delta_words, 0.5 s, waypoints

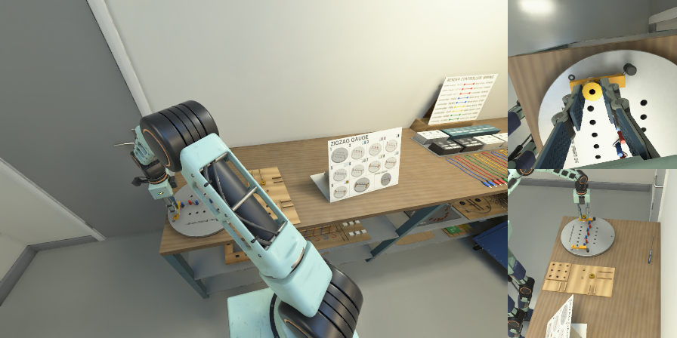R -342 630 424, 0 100 0, -32 0 95, 27. Base. Camera 694, 0 69 72, 100 0 0

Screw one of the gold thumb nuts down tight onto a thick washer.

R right 1 up 5 away 4 cw 54 close 9 B500500500
